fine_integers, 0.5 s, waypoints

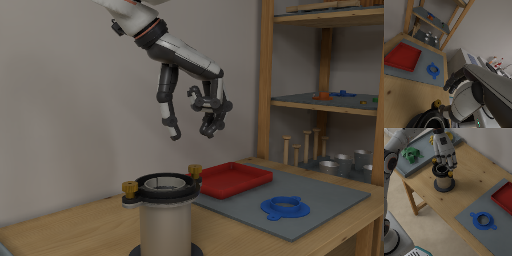R 608 72 260, 0 -4 -100, -34 -94 4, 45, tips 22 32 177, 33 98 178, 9 100 178, -14 57 94, -30 55 85. Base. Camera 27 574 404, 74 -64 -18, -65 -76 0
60804,7233,25956,30584,-5341,83,4542,2180,3227,17712,3325,9794,17811,876,10003,17794,-1389,5725,9389,-3004,5542,8495,0,0,0

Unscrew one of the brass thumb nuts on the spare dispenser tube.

60733,7167,21475,29686,-9097,-203,3816,2088,3609,17689,3374,9666,17798,874,9657,17782,-1438,5724,9388,-2970,5559,8469,12,-10,-1
